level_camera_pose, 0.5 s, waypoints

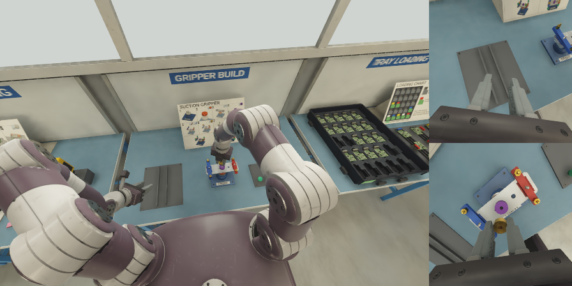R 34 714 421, 0 100 1, 94 1 -34, 24. L -311 698 283, 22 75 62, 94 1 -35, 32. Base. Camera 897, 0 80 60, 100 0 0
R509679355500600501594501466024 L422674321522575562594501465032 B500500500

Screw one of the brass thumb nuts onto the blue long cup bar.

R492681353498600501598502479000
